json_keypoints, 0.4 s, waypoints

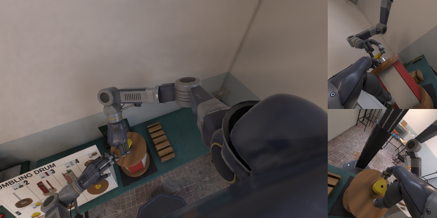R 409 -47 281, 0 0 -100, -92 38 0, 70, tips 15 4 124, 23 89 125, 6 89 125, -10 40 66, -21 39 60. L 385 59 191, 14 -79 -60, -10 59 -80, 96, tips 15 12 123, 21 -109 123, 4 -110 124, -13 -108 121, -28 -104 102. Base. Camera 95 -42 886, 50 -34 -79, -56 -83 0
{"right": {"points": [409.0, -47.0, 401.4, 450.6, -64.0, 281.3, 367.3, -29.6, 281.4], "thumb": [14.9, 4.2, 124.3], "index": [23.4, 89.2, 125.4], "middle": [6.4, 89.5, 124.9], "ring": [-9.7, 39.9, 65.8], "little": [-21.5, 39.0, 59.7]}, "left": {"points": [368.5, 153.1, 263.4, 379.6, 93.3, 144.8, 391.2, 24.4, 237.3], "thumb": [15.0, 12.2, 123.0], "index": [21.1, -109.4, 122.8], "middle": [3.7, -110.2, 124.4], "ring": [-12.5, -108.3, 121.1], "little": [-28.2, -104.4, 102.2]}, "base": [0.0, 0.0, 0.000]}

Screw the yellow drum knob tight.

{"right": {"points": [408.6, -46.5, 401.3, 446.0, -62.0, 281.4, 371.4, -30.7, 281.3], "thumb": [14.9, 12.2, 124.3], "index": [23.4, 81.2, 125.4], "middle": [6.4, 81.5, 124.9], "ring": [-9.8, 40.9, 65.1], "little": [-21.0, 39.2, 59.1]}, "left": {"points": [368.7, 151.7, 261.0, 379.1, 92.2, 143.1, 391.0, 24.5, 231.6], "thumb": [15.0, 12.0, 123.1], "index": [21.4, -101.8, 125.8], "middle": [4.2, -102.9, 126.3], "ring": [-12.4, -105.6, 122.1]}, "base": [-0.2, -0.1, -0.001]}
